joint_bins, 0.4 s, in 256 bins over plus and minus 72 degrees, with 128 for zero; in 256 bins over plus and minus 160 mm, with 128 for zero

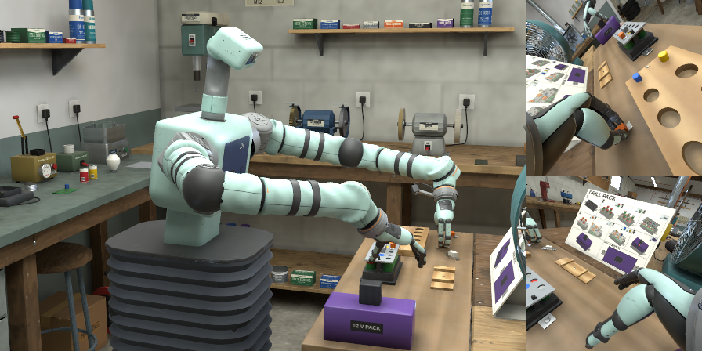R joints 64 78 -60 100 -95 43 -159, 559 -234 98, -9 50 -86, 99 17 0, 81, tips 13 -10 103, 18 89 104, 3 90 105. L joints 74 45 -59 53 132 -78 -42, 628 198 23, 0 0 -100, -24 97 0, 7, tips 13 -28 104, 18 -47 105, 3 -48 105. Torso joints 230. Base. Camera 727 -1658 542, -31 93 -18, 95 31 0

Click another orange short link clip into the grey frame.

128 128 128 128 128 128 128 255 128 128 128 128 128 128 128 128 128 134 135 123 139 132 129 137 0 128 128 128 128 128 128 128 128 128 127 128 128 128
